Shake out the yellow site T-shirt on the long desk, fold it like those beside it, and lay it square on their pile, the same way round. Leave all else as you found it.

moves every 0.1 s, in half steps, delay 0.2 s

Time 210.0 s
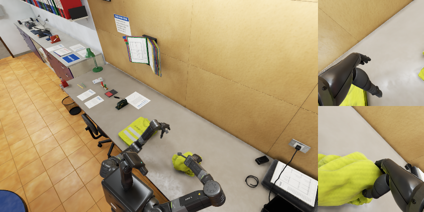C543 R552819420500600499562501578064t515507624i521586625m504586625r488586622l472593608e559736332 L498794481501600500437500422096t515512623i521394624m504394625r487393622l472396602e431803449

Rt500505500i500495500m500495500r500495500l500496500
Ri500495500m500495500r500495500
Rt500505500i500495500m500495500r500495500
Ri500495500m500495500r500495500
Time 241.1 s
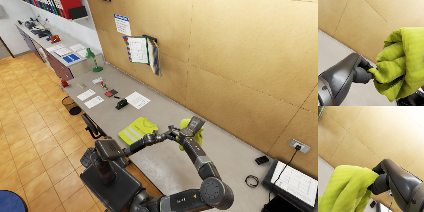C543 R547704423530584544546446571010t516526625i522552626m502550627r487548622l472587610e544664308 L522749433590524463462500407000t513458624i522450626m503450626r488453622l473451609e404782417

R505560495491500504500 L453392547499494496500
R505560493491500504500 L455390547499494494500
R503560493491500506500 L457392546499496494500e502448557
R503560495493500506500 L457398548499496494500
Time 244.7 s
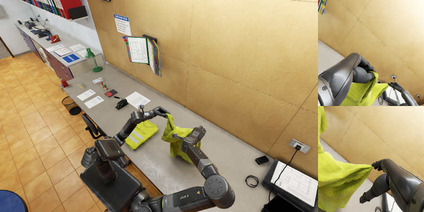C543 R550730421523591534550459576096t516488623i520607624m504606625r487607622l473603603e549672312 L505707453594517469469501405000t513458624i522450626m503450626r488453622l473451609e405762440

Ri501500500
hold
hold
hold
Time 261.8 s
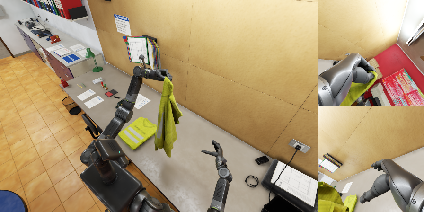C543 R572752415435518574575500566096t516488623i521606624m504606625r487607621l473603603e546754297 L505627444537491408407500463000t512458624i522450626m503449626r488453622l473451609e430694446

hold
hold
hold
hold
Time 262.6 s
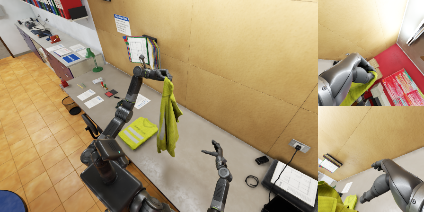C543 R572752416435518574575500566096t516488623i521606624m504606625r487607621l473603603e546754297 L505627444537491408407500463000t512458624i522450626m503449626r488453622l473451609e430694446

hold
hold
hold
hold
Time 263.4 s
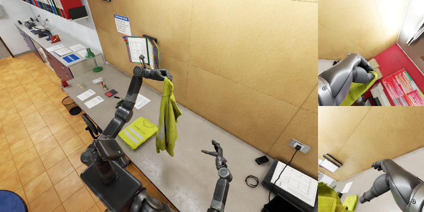C543 R572752416435518574575500566096t516488623i521606624m504606625r487607621l473603603e546754297 L505627444537491408407500463000t512458624i522450626m503449626r488453622l473451609e430694446

hold
hold
hold
hold
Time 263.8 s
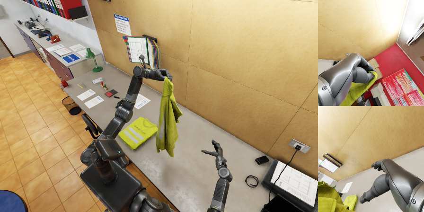C543 R572752416435518574575500566096t516488623i521606624m504606625r487607621l473603603e546754297 L505627444537491408407500463000t512458624i522450626m503449626r488453622l473451609e430694446

hold
hold
hold
hold
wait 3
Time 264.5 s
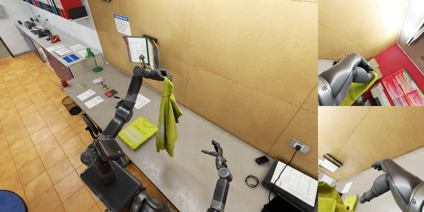C543 R572752416435518574575500566096t516488623i521606624m504606625r487607621l473603603e546754297 L505627444537491408407500463000t512458624i522450626m503449626r488453622l473451609e430694446

hold
hold
hold
hold
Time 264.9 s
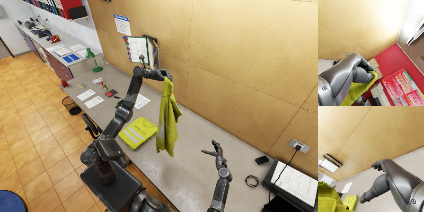C543 R572752416435518574575500566096t516488623i521606624m504606625r487607621l473603603e546754297 L505627444537491408407500463000t512458624i522450626m503449626r488453622l473451609e430694446

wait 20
R488498501500492502500t499503501i500497501m500497500r500497500l500497502 L491498496500504500500
R478500503502486502500t499508501i500492501m500492500r500491500l500493504 L488498492500508500500
R467500507503478503500t500511501i500488501m500488500r500488500l500490505e499506525 L483498487502512500500
R461498509503472503500t500512500i500487500m500488500r500488500l500491504 L478498482502514500500
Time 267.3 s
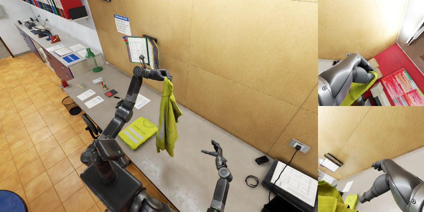C543 R571752415432517572573500569096t515489623i521604625m504605625r487605622l473601604e546755297 L505627443536491407407500464000t512458624i522450626m503449626r488453622l473451609e430694446

R457498508501470506500t500512500i501488500m500488500r500488500l500492503 L475498481502516500500
R454500506501468506500t500505501i500498501m500498500r500494500l500497501 L477498479502516500500
R452500506501468504500t501519500i500490501m500494500r500495500l500497501 L479498478504516499500
R453500508503468503500t500503500i500497500 L479498478504516501500
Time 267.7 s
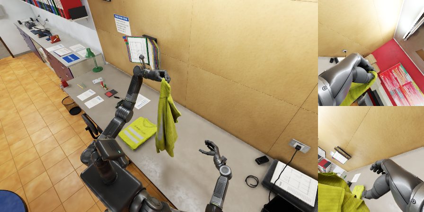C543 R564752417420514558559501581070t515504624i521588625m504589625r487589622l472590609e546756302 L501627440527492404404500473000t512457624i522450626m503449626r488453622l473451609e430694445

R453500508503470505500t500511499i500495499 L479500480502516502500
R453500508503470505500t499494500i500502499 L479500480502516500500
R453500508501470506500 L479500480502516500500
R455500508501468504500t500494500l500501500 L480500482504516499500
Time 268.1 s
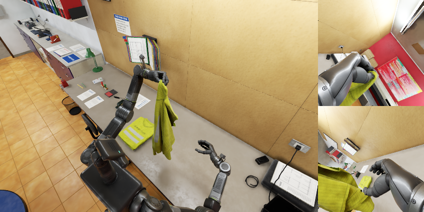C543 R554753417409510540540501591056t515514624i521584626m504586625r487586622l472588610e545757310 L497627436516494402401500484000t512457624i522450626m503449626r488453622l473451609e431692444

R452498506501470504500 L477500480504516501500
R450498507503470503500l500499500 L477500480502516502500
R450500507503470505500l500499500 L477500479502516502500
R453500508503468505500 L479500478502516500500
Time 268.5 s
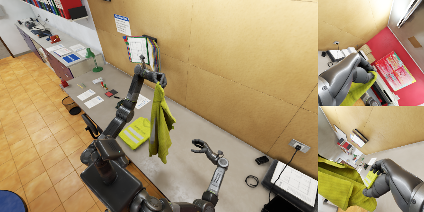C543 R545753418402506520520502598062t515508625i521585625m504585625r487586622l472588609e545757319 L494628433506497400400500494000t512457624i522450626m503449626r488453622l473451609e432691443

R451500509501468506500l500501500 L479500478504516499500e496494499
R451498509501470504500l500501500 L481502480502516500500
R459498509501474504500 L482502483502512502500
R469498507502480502500l500502499 L485502487502510500500
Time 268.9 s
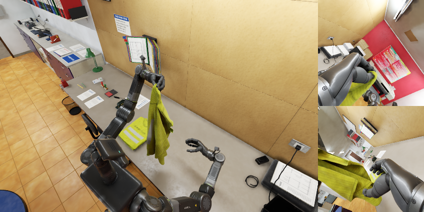C543 R536753419400502499499500600062t515508625i521585625m504585625r487586622l473585611e542756329 L490628428495499400400500505000t512457624i522450626m503449626r488453622l473451609e433691443

R480498504 L490500490502506500500e496496501
R492498500500496500500
Rl500501500
Rl500501500
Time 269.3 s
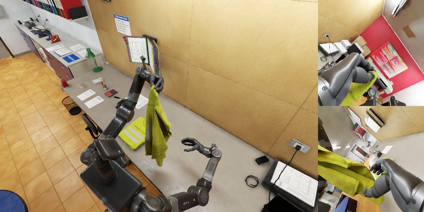C543 R531753420401501488488499599062t515508625i521585625m504585625r487586622l474584611e540755336 L488629427489499401401500511000t512457624i522450626m503449626r488453622l473451609e433691443

hold
Rl499502499
hold
R498498498
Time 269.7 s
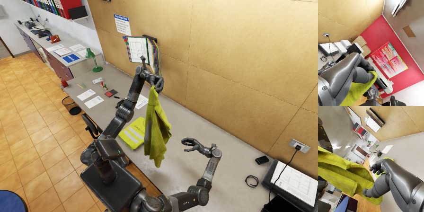C543 R531753420401501487487500599062t515508625i521585625m504585625r487586622l474584611e540754337 L488629426489500401401500511000t512457624i522450626m503449626r488453622l473451609e432691443

R498500498l500501500 L497498497
Rl499505498
hold
hold
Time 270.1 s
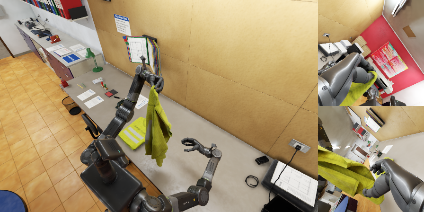C543 R532754420401501487487500599062t515508625i521585625m504585625r487586622l474583611e540754337 L488629426489500401401500511000t512457624i522450626m503449626r488453622l473451609e432691443

Rl500501500
hold
hold
Rl500502499
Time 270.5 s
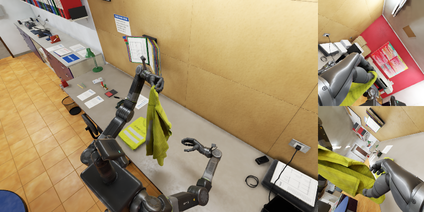C543 R532754420401501487487500599062t515508625i521585625m504585625r487586622l473584611e540754337 L488629426489500401401500511000t512457624i522450626m503449626r488453622l473451609e432691443

Rl499502499
hold
Rl500501500
Rl500501500
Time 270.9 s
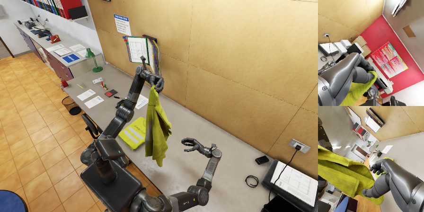C543 R532754420401501487487500599062t515508625i521585625m504585625r487586622l473584611e540754337 L488629426489500401401500511000t512457624i522450626m503449626r488453622l473451609e432691443

hold
Rl500502499
hold
hold
Rl500501500
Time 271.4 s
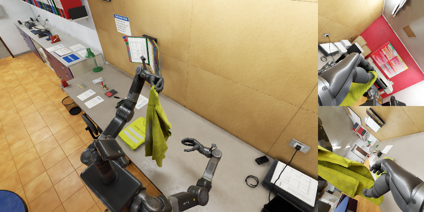C543 R532754420401501487487500599062t515508625i521585625m504585625r487586622l473584611e540754337 L488629426489500401401500511000t512457624i522450626m503449626r488453622l473451609e432691443

Rl498505498
hold
hold
Rl500501500
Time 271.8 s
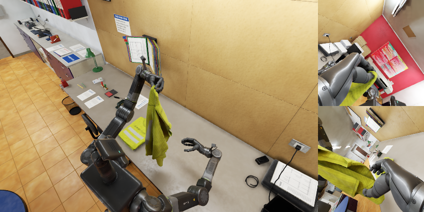C543 R532754420401501487487500599062t515508625i521585625m504585625r487586622l474584611e540754337 L488629426489500401401500511000t512457624i522450626m503449626r488453622l473451609e432691443

hold
hold
Rl500502499
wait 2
Rl500501500
Rl499505498
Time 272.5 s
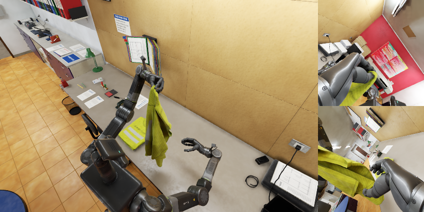C543 R532754420401501487487500599062t515508625i521585625m504585625r487586622l474584611e540754337 L488629426489500401401500511000t512457624i522450626m503449626r488453622l473451609e432691443

hold
hold
Rl500501500
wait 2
Rl499502499
Rl499502499
R488494501
R470490505500496500500l500501500
R450484505500490500500l500501500e497504503
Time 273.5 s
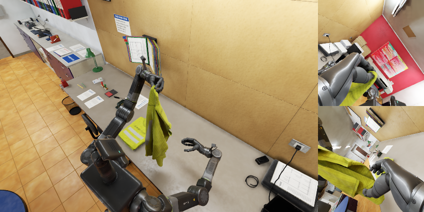C543 R531754420401501487487500599062t515508625i521585625m504585625r487586622l473584611e540754337 L488629426489500401401500511000t512457624i522450626m503449626r488453622l473451609e432691443

R429480505500486500500e494506501
R416480502500486500500l499502499
R409484498500484500500
R408490492500484500500
